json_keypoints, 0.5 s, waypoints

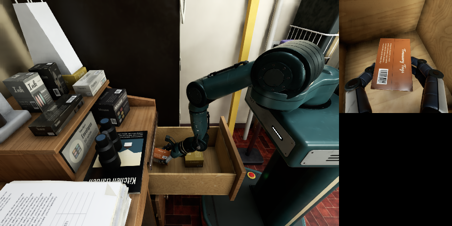R 468 -105 72, 74 -18 -65, -24 -97 0, 53, tips 0 -37 122, 10 31 123, -10 29 123. Camera 401 395 709, 4 -80 -60, -100 -2 -3
{"arm": {"points": [378.8, -82.9, 149.5, 476.2, -69.5, 71.7, 459.1, -140.1, 72.0], "thumb": [0.0, -37.0, 121.9], "index": [9.7, 30.6, 122.9], "middle": [-9.7, 29.4, 123.1]}}

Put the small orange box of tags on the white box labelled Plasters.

{"arm": {"points": [319.3, -85.7, 234.6, 413.8, -75.9, 155.8, 401.9, -132.6, 155.8], "thumb": [0.0, -3.9, 113.2], "index": [9.7, 2.7, 114.8], "middle": [-9.7, 2.5, 115.1]}}
